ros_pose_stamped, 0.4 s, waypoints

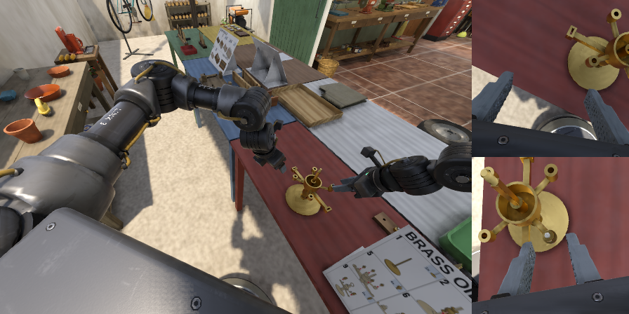R 558 -196 180, 28 41 -87, 83 -55 0, 38. L 548 46 213, 42 -25 -87, -51 -86 0, 84. Base. Camera 124 29 699, 62 24 -75, 36 -93 0
right_pose: {position: {x: 0.5578, y: -0.1959, z: 0.1796}, orientation: {x: -0.851, y: -0.457, z: -0.230, w: 0.120}}
right_gripper: {position: 0.0376}
left_pose: {position: {x: 0.5482, y: 0.0459, z: 0.2126}, orientation: {x: 0.933, y: -0.258, z: 0.244, w: 0.067}}
left_gripper: {position: 0.0838}
base: {forward: 0.0000, left: 0.0000, turn_left: 0.000}

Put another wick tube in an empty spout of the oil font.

right_pose: {position: {x: 0.5451, y: -0.3491, z: 0.1304}, orientation: {x: -0.851, y: -0.457, z: -0.228, w: 0.122}}
right_gripper: {position: 0.0382}
left_pose: {position: {x: 0.5478, y: 0.0454, z: 0.2128}, orientation: {x: 0.933, y: -0.258, z: 0.244, w: 0.067}}
